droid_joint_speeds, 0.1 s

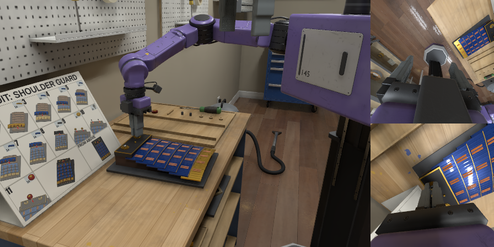R joints 98 46 64 79 75 85 155, 580 -297 79, 0 0 -100, -52 85 0, 8. L joints 165 7 22 84 20 -103 53, 484 157 434, 0 0 -100, 0 -100 0, 94. Torso joints 735. Base. Camera 762 610 462, -34 -87 -36, -93 36 1

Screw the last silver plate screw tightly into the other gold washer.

[0.00, 0.00, 0.00, 0.00, 0.00, 0.00, 0.00, 0.76, 0.00, 0.00, 0.00, 0.00, 0.00, 0.00, 0.00, 0.00, 0.000, 0.000, 0.000, 0.00]
